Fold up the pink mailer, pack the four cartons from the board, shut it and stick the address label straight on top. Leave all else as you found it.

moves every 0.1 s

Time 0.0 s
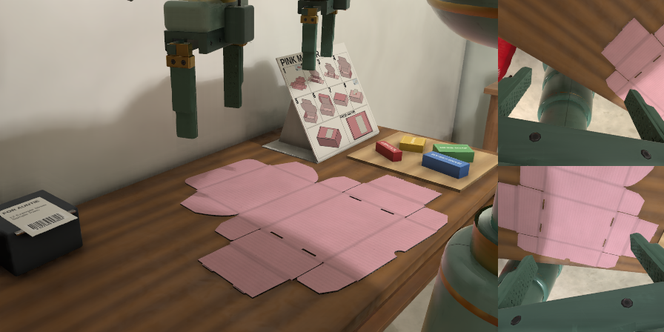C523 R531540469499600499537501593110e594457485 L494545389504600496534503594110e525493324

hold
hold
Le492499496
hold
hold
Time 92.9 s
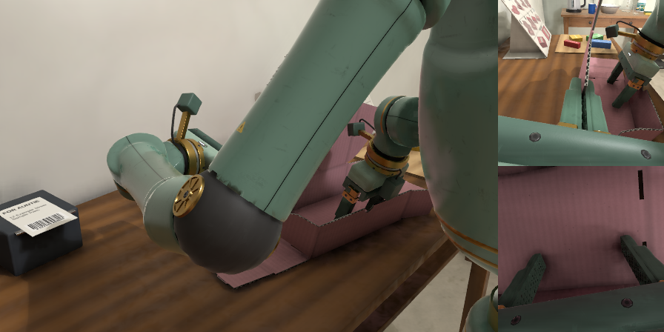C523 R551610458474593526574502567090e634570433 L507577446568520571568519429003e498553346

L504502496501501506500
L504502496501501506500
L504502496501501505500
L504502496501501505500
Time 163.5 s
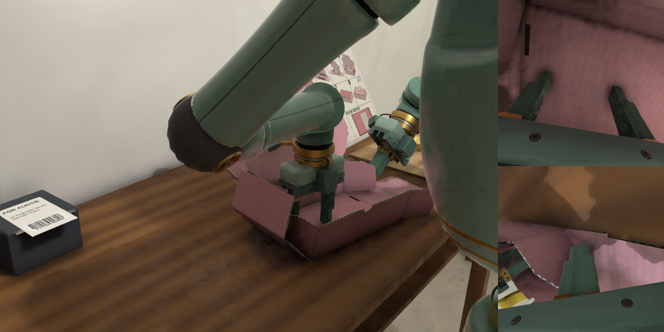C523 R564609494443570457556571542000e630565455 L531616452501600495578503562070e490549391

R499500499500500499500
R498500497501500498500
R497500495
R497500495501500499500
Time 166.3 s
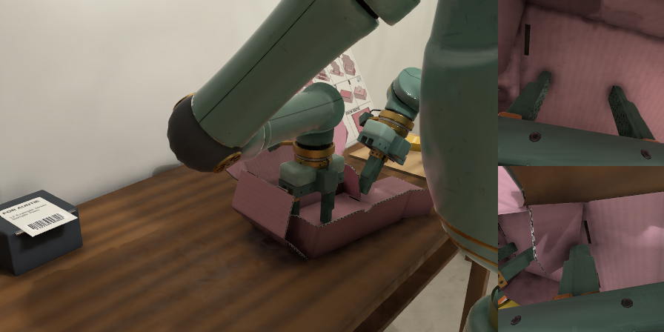C523 R558607480455583467566556550000e629567444 L531616452501600495578503562070e490549391

R494500499501500498500
R494500499501500499500
R494500499501500499500
R494500500501500498500
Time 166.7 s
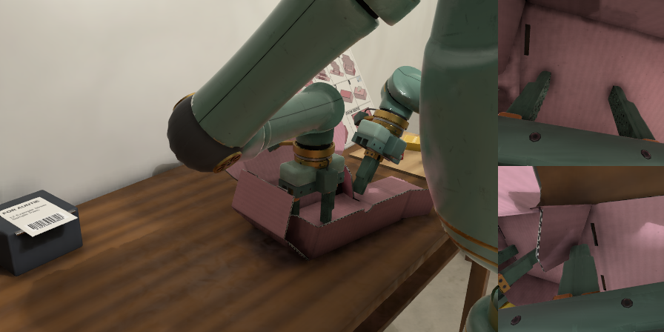C523 R556607480457584468568554551000e627567444 L531616452501600495578503562070e490549391

R494500500
R494500501501500499500
R494501501501500499500e500500505
R494501501501500499500e501499507
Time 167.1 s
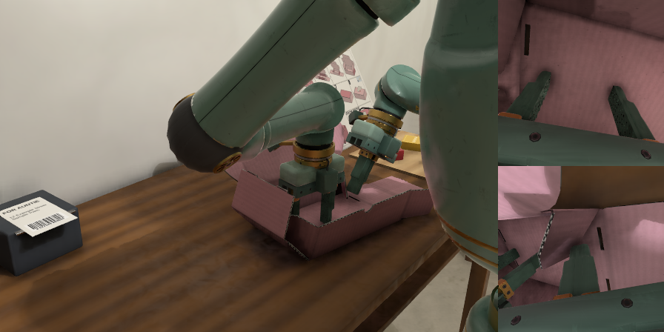C523 R554607480459586470569551552000e626567445 L531616452501600495578503562070e490549391

R494501501e500499507
R494500501501500499500e498498505
R494500502501500498500
R493500502
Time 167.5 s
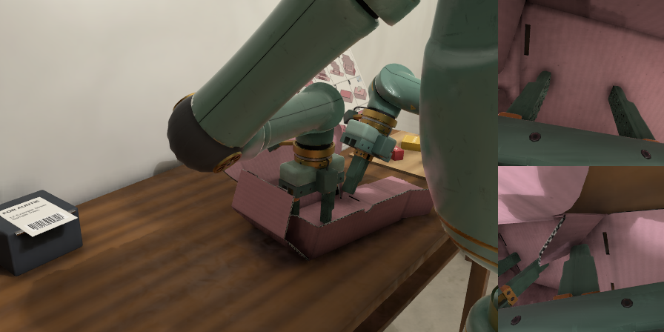C523 R551607480461587471570549552000e625566447 L531616452501600495578503562070e490549391

R494500502501500499500
R494500502501500499500
R494500503501500499500
R494500503501500499500
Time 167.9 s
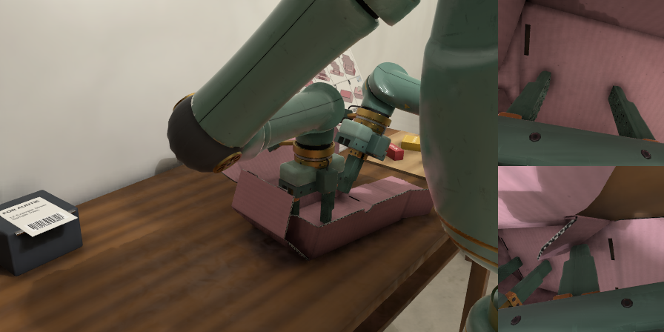C523 R549607481462588472570547553000e623565448 L531616452501600495578503562070e490549391

R494500503
R494500503500500499500
R494500504
R496500503
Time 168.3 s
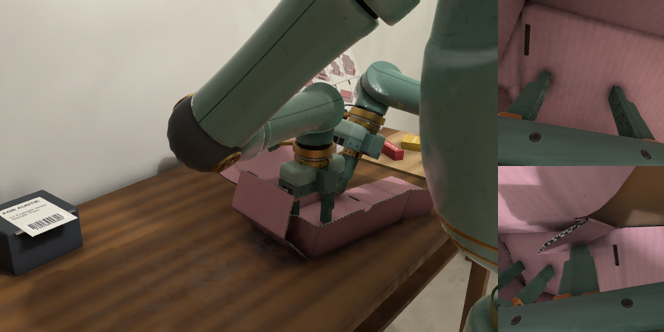C523 R547606482463589472571546553000e621564450 L531616452501600495578503562070e490549391

R498500502
hold
R499501501
L500510499
R503499497 L500511499
